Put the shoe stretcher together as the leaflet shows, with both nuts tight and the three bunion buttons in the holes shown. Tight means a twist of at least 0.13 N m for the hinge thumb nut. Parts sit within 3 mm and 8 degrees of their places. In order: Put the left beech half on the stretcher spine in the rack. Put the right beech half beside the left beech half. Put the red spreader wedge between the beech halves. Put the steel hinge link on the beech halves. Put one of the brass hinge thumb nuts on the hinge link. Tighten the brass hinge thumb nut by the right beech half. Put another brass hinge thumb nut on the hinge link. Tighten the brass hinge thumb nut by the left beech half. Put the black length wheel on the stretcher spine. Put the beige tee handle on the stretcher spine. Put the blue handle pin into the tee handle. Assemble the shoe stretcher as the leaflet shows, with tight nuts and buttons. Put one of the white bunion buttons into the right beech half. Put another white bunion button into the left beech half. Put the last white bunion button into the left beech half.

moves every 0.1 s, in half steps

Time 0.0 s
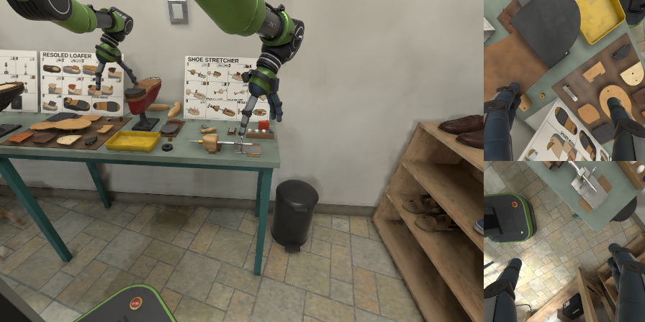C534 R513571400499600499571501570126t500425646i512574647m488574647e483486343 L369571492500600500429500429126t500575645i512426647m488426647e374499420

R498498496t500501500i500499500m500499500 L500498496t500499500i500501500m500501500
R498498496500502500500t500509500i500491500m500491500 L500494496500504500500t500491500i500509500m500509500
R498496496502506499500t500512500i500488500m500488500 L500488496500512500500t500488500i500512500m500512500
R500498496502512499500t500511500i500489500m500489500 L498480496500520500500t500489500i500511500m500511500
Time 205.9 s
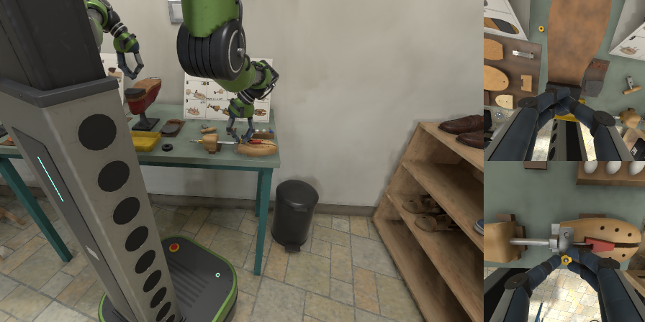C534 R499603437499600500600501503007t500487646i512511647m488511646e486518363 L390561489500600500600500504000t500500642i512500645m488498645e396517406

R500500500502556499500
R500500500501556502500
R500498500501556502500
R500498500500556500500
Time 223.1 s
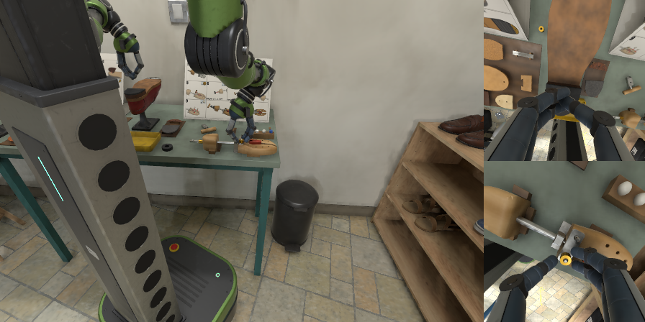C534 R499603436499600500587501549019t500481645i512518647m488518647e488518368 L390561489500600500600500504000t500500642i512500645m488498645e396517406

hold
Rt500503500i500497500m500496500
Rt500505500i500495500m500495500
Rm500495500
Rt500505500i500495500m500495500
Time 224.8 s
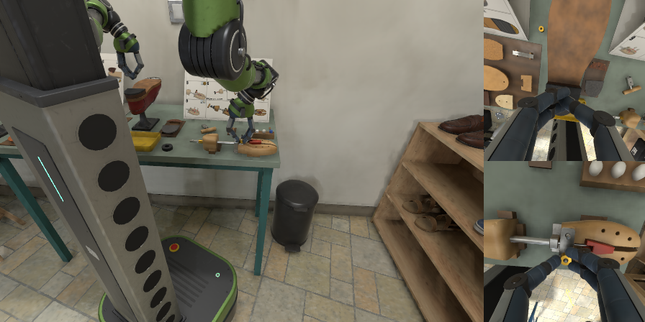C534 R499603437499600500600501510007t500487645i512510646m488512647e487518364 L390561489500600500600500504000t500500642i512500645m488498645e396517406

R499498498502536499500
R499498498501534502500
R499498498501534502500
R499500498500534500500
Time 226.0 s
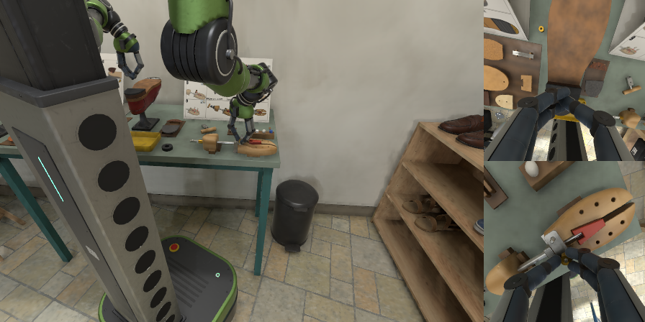C534 R499603437500600501585501447007t500487645i512510646m488511646e482518354 L390561489500600500600500504000t500500642i512500645m488498645e396517406

R499498498500534500500i500496498
R499498498500536500500
R500498500500536500500t500509497i500495498m500491496
R499498498500534500500t500507498i500496499m500492497
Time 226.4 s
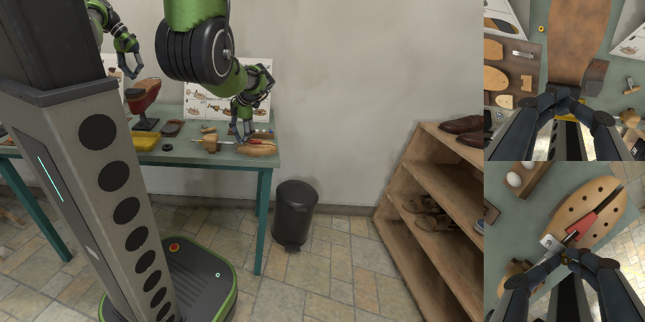C534 R500603438500600501571501430007t500487645i512510646m488512646e481517351 L390561489500600500600500504000t500500642i512500645m488498645e396517406

R499498498502534499500
R499500498502534499500
R499500498502536499500t500508497i500494498m500490496
R500498500500536500500t500507497i500495498m500491496
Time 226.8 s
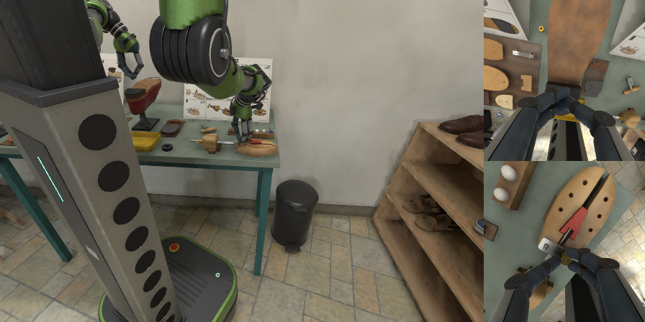C534 R500603438500600501554501416007t500487645i512510646m488512646e480517348 L390561489500600500600500504000t500500642i512500645m488498645e396517406

R500498500500534500500
R500500500500534500500t500508497
R500500500502534499500t500507497i500496498
R500498500502524499500
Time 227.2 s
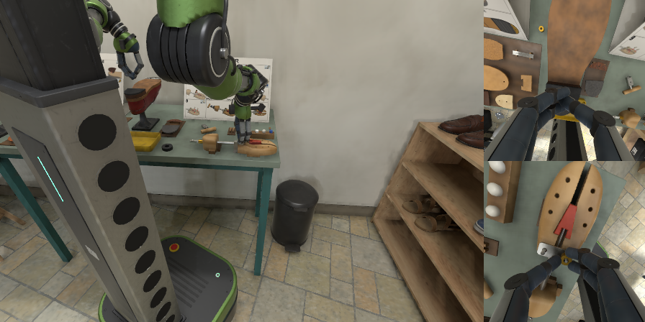C534 R500603438500600501536501407007t500487645i512510646m488512646e480516345 L390561489500600500600500504000t500500642i512500645m488498645e396517406

Ri500495498
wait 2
R499500498500500500500t500505498i500496499m500493497
Rt500502499i500499499m500497499
Rt500499500i500501500m500501500
Rt500498500i500502500m500502500
Rt500497500i500503500m500503500
Rt500496500i500504500m500504500
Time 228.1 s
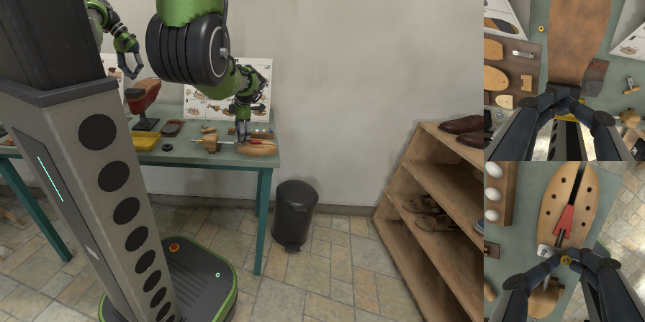C534 R500603438500600501533501406011t500485645i512512646m488514647e480516344 L390561489500600500600500504000t500500642i512500645m488498645e396517406

Rt500497500i500504500
Rt500499500
R499498498500498500500i500502500
R499498498500478500500t500499500i500502500
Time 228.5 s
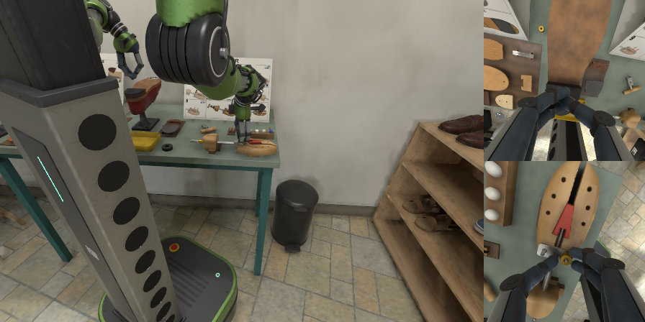C534 R500603438500600501533501406017t500482645i512516646m488517647e480516344 L390561489500600500600500504000t500500642i512500645m488498645e396517406

R499498498500454500500t500499500
R500500500500438500500
R498500501500432500500
R500498500500430500500
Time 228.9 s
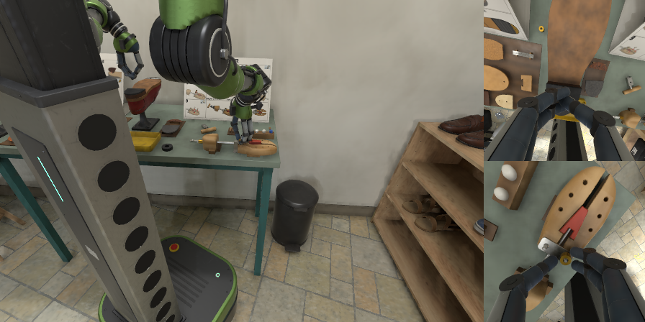C534 R500603438500600501562501421019t500482645i512517646m488517647e480517349 L390561489500600500600500504000t500500642i512500645m488498645e396517406

R498500496500430500500
R499500498500430500500
R497500497498430501500
R499498498498430501500
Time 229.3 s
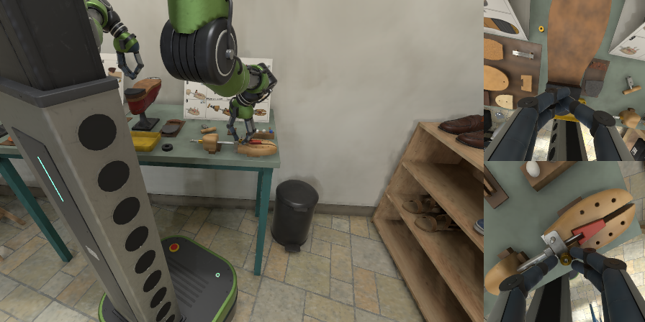C534 R499603437500600501589501455019t500481645i512517646m488517647e482518355 L390561489500600500600500504000t500500642i512500645m488498645e396517406

R499498498498430501500
R499498498498432501500
R499498498498432501500
R500500496498432501500
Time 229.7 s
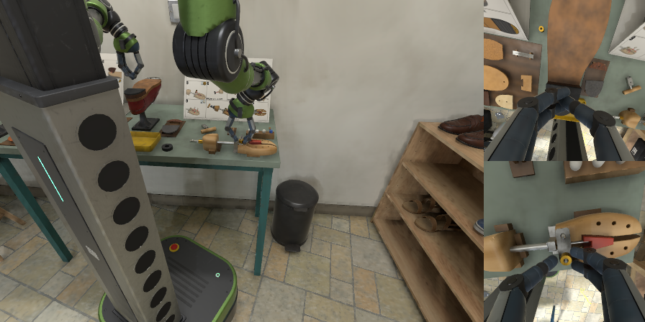C534 R499603437499600501600501497019t500481645i512517646m488517647e485518361 L390561489500600500600500504000t500500642i512500645m488498645e396517406

R501500497500430500500
R501500497500430500500
R501498497500432500500
R501498497498452501500
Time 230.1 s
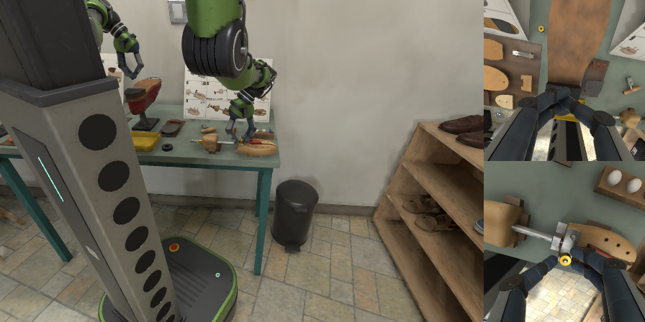C534 R499603436499600501592500539019t500481645i512517646m488517647e488518367 L390561489500600500600500504000t500500642i512500645m488498645e396517406

hold
hold
hold
Rt500503500i500498500m500497500
Rt500504500i500496500m500495500
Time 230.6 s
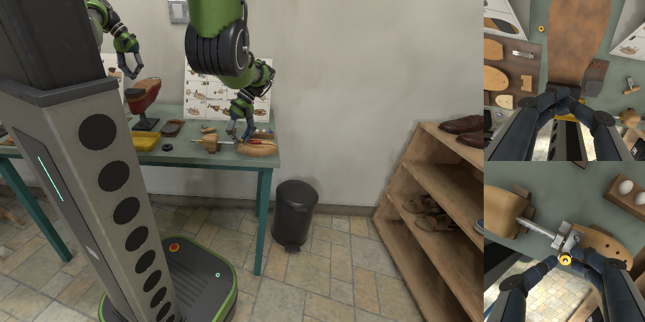C534 R499603436499600500587501549018t500482645i512517646m488517647e488518369 L390561489500600500600500504000t500500642i512500645m488498645e396517406

Rt500504500
Rt500504500i500496500m500495500
Rt500499500i500496500m500495500
Rt500499500i500496500m500495500
Ri500495500m500500499
Rt500504499i500499500m500497499
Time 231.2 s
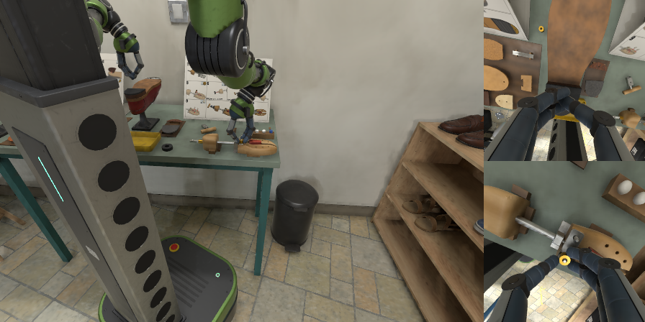C534 R500603436499600500587501549011t500483646i512511647m488512647e488518369 L390561489500600500600500504000t500500642i512500645m488498645e396517406

Rt500509497i500497498m500494497
Rt500513495i500494497m500491497
Rt500509496i500494497m500493497
R499498498500510500500m500492497
R500498500500522500500t500508497
R499498498502530499500
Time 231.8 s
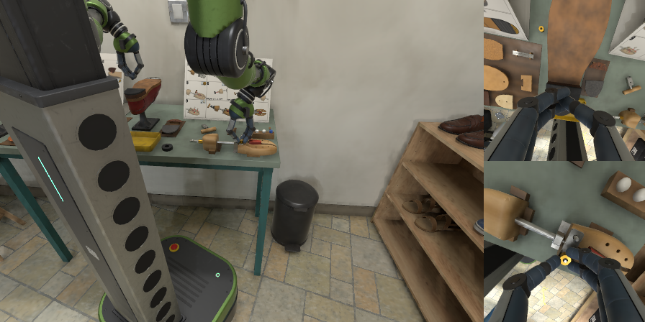C534 R499603436499600499590501544008t500486645i512511646m488511647e488518368 L390561489500600500600500504000t500500642i512500645m488498645e396517406

R501498497502532499500
R499498498502532499500
R499500498500534500500
R500498500500534500500
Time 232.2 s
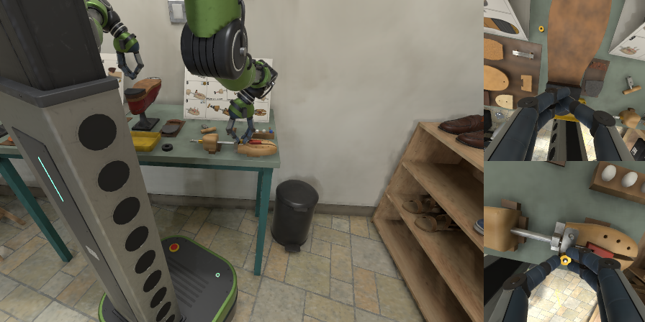C534 R499603436499600500597501525008t500486645i512511646m488511647e487518365 L390561489500600500600500504000t500500642i512500645m488498645e396517406

R500498500501534502500
R500498500501532502500
R499498498500532500500
R499498498500532500500
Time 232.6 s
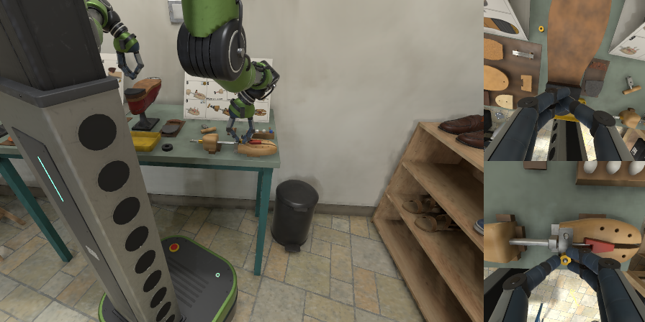C534 R499603437499600500600501504008t500486645i512511646m488511647e486518363 L390561489500600500600500504000t500500642i512500645m488498645e396517406

R497498499502532499500
R499500498502532499500
R499500498502534499500
R499500498500534500500
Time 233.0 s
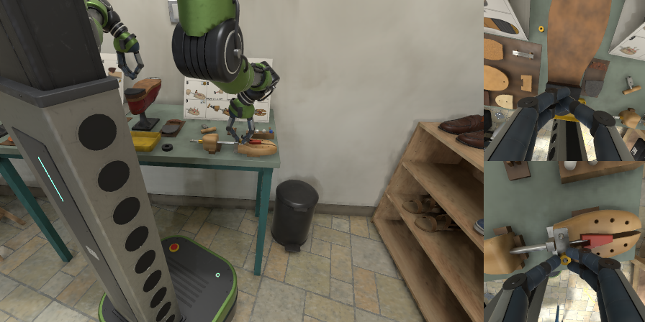C534 R499603437499600501599501484008t500486645i512511646m488511647e485518360 L390561489500600500600500504000t500500642i512500645m488498645e396517406

R499498498500534500500
R499498498500532500500
R499498498500532500500
R499498498500532500500
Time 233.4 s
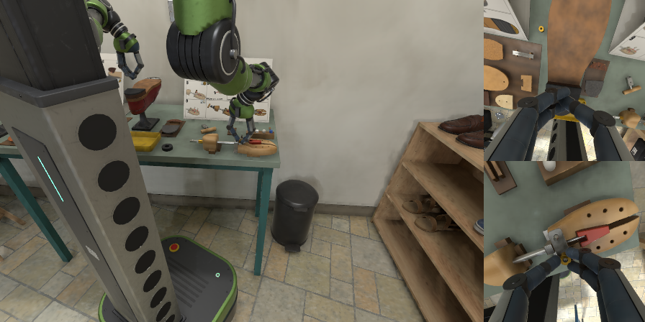C534 R499603437499600500593501464008t500486645i512511646m488511647e483518357 L390561489500600500600500504000t500500642i512500645m488498645e396517406

R499498498502532499500
R499498498502532499500
R499498498502532499500
R499498498500534500500
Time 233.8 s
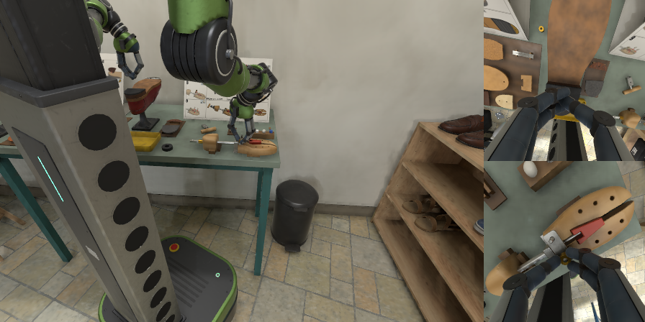C534 R500603437500600501584501446008t500486645i512511646m488511647e482518354 L390561489500600500600500504000t500500642i512500645m488498645e396517406

R499498498500534500500
R499498498500534500500
R499498498502532499500
R499498498502532499500
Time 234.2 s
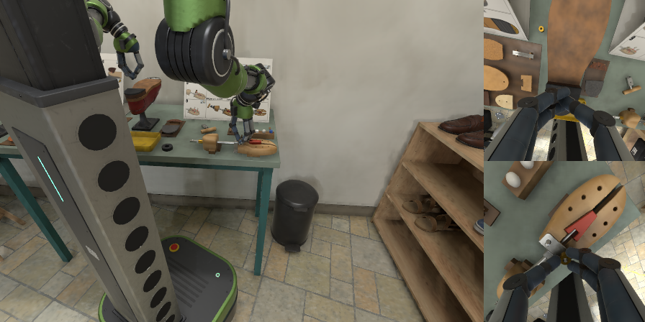C534 R500603438500600501571501430008t500486645i512511646m488511647e481517350 L390561489500600500600500504000t500500642i512500645m488498645e396517406

R499498498502532499500
R500498500500532500500i500493497
R500498500500532500500i500494498
R500498500500532500500
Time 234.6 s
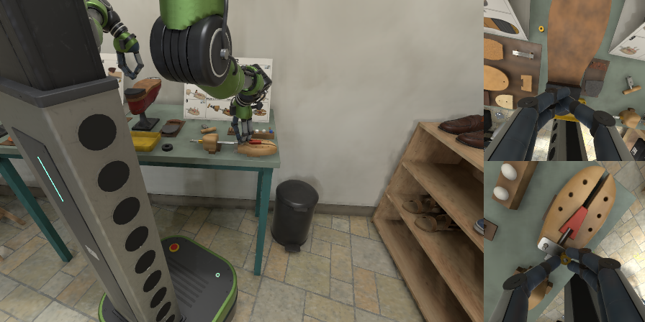C534 R500603438500600501556501417008t500486645i512511646m488511647e480517348 L390561489500600500600500504000t500500642i512500645m488498645e396517406

R499498498502534499500
R500498500502534499500
R502498499502532499500
R500498500500522500500
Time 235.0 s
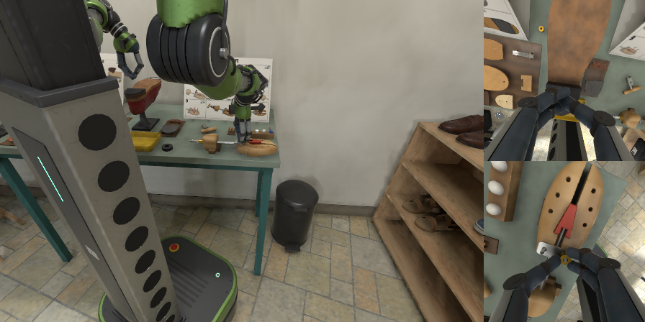C534 R500603438500600501537501407008t500487645i512511646m488511647e480516345 L390561489500600500600500504000t500500642i512500645m488498645e396517406

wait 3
Rt500506499i500495498m500493498
Rt500502499i500498499m500497499
Rt500499500i500501500m500501500
Rt500498500i500502500m500502500
